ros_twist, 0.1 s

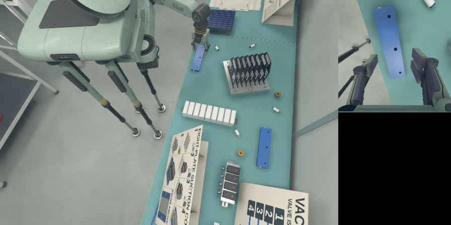R 510 142 83, 0 1 -100, 92 -39 0, 68. Base. Camera 501 -627 947, -15 37 -91, 99 8 -13

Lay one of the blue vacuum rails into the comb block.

twist: {linear: {x: -0.015, y: 0.004, z: -0.059}, angular: {x: 0.00, y: -0.01, z: 0.54}}
gripper: {position: 0.068}
cmd_vel: {linear: {x: 0.000, y: 0.000}, angular: {z: 0.00}}
